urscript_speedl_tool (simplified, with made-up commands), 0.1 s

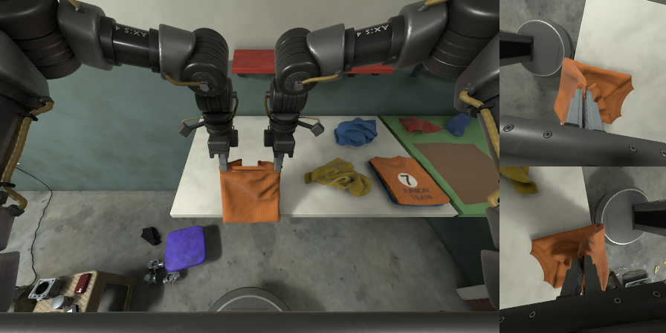R 83 396 353, 0 99 -12, 1 -12 -99, 7. L -75 396 352, 0 99 -12, -1 12 99, 4. Base. Head 0 49. Camera 1393, 0 75 66, 100 0 0

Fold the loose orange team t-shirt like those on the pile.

right: speedl(in_tool([0.000, -0.124, 0.075, -0.12, 0.00, 0.00]), a=5)
right: rq_move(237)
left: speedl(in_tool([0.008, 0.123, 0.075, 0.15, -0.01, 0.00]), a=5)
left: rq_move(250)
set_base([0.000, 0.000, 0.00])
set_head([0.00, 0.00])
